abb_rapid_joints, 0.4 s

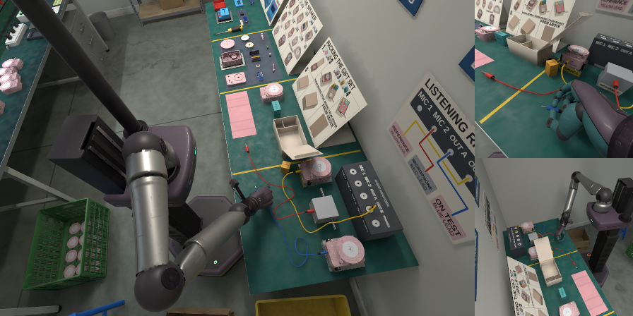R joints 71 89 40 118 13 -2 -90, 369 35 36, -18 43 -89, 90 43 2, 0, tips 18 36 107, 20 54 108, 6 45 63, -10 43 56, -22 42 51. Torso joints 880. Base. Camera 402 -338 997, -12 49 -87, 99 4 -11
MoveAbsJ [71.1,89.3,40.1,118.2,12.7,-1.9,-89.9], vmax, fine, tool0;
g_MoveTo 0.0;
Set_thumb [18.3,36.1,106.5];
Set_index [20.3,54.3,108.4];
Set_middle [6.4,45.1,63.2];
Set_ring [-9.7,43.1,56.4];
Set_little [-22.1,41.6,51.3];
Set_torso [879.5];
Set_base [0.0,0.0,0.0];

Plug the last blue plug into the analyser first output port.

MoveAbsJ [74.6,86.1,44.9,120.3,11.2,0.0,-90.3], vmax, fine, tool0;
Set_thumb [19.0,44.3,102.2];
Set_index [20.7,45.4,103.0];
Set_middle [6.4,45.2,63.2];
Set_ring [-9.8,42.9,56.6];
Set_little [-21.7,41.8,51.5];
